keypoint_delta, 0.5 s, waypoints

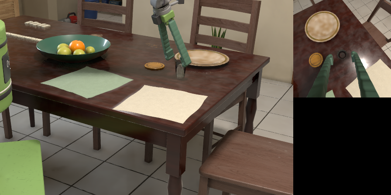R 135 569 1789, 31 92 23, 59 0 -81, 85. Camera 655, 1 38 92, 100 -2 0

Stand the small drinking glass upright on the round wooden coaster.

R513538509524500469476500534
